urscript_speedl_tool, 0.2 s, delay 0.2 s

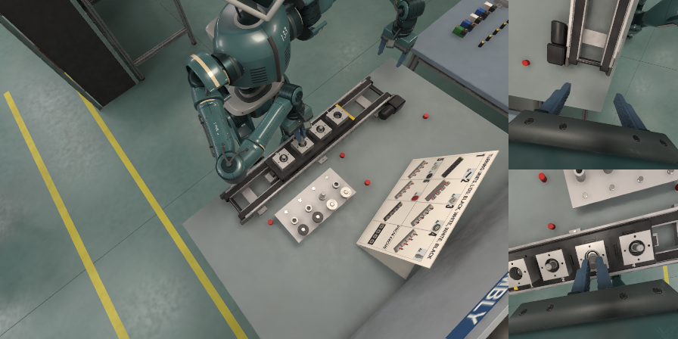R 59 906 500, 17 96 -22, -78 0 -62, 13. L 424 872 810, 0 100 0, -63 0 78, 80. Base. Camera 1943, -12 92 38, 99 13 0

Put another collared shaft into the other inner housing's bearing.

speedl(in_tool([0.000, 0.000, 0.000, 0.00, 0.00, 0.00]), a=5) # right
rq_move(255) # right
speedl(in_tool([0.000, 0.000, 0.000, 0.00, 0.00, 0.00]), a=5) # left
rq_move(70) # left
set_base([0.000, 0.000, 0.00])
